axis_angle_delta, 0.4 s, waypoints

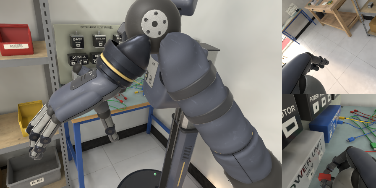R 412 -656 70, 20 -59 -78, -95 -31 0, 2, tips 17 35 124, 19 58 126, 7 45 62, -10 43 56, -22 42 51. L 389 470 441, 0 0 -100, -100 0 0, 96, tips 15 12 123, 21 -106 124, 4 -106 125, -13 -107 122, -28 -104 102. Base. Camera 360 731 666, -24 -86 -46, -97 22 9

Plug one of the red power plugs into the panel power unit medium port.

right position: -0.1 0.0 0.0; rotation: -0.15 -0.45 0.88 0.1; gripper: 0.0; thumb: 0.2 1.9 -0.7; index: 0.0 -2.0 -0.9; middle: 0.0 0.0 0.0; ring: 0.0 0.0 0.0; little: 0.0 0.0 -0.1
left position: 0.0 0.0 0.0
